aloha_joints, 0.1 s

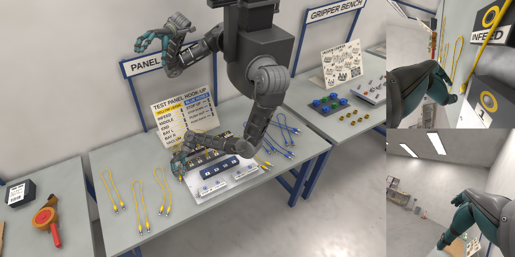R joints 59 12 -35 133 27 -82 47, 439 58 736, 47 60 -65, 63 28 72, 96, tips 15 -12 123, 21 106 124, 4 106 125, -13 107 122. L joints 9 6 -55 75 -44 -78 43, 437 105 48, 8 66 -74, -99 13 0, 14, tips 15 -26 124, 15 -68 125, 6 -43 74, -10 -40 66. Torso joints 567. Base. Camera 481 895 1109, -14 -72 -68, -96 27 -9
[0.156, 0.102, -0.959, 1.303, -0.768, -1.366, 0.756, 0.15, 0.015, -0.026, 0.124, 0.015, -0.068, 0.125, 0.006, -0.043, 0.074, -0.010, -0.040, 0.066, 1.021, 0.210, -0.605, 2.329, 0.476, -1.424, 0.820, 1.00, 0.015, -0.012, 0.123, 0.021, 0.106, 0.124, 0.004, 0.106, 0.125, -0.013, 0.107, 0.122, 0.567, 0.000, 0.000, 0.000]

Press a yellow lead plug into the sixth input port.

[0.155, 0.104, -0.959, 1.306, -0.767, -1.366, 0.756, 0.15, 0.016, -0.027, 0.125, 0.015, -0.067, 0.125, 0.006, -0.043, 0.074, -0.010, -0.040, 0.066, 1.021, 0.210, -0.605, 2.329, 0.476, -1.424, 0.820, 1.00, 0.015, -0.012, 0.123, 0.021, 0.106, 0.124, 0.004, 0.106, 0.125, -0.013, 0.107, 0.122, 0.567, 0.000, 0.000, 0.000]
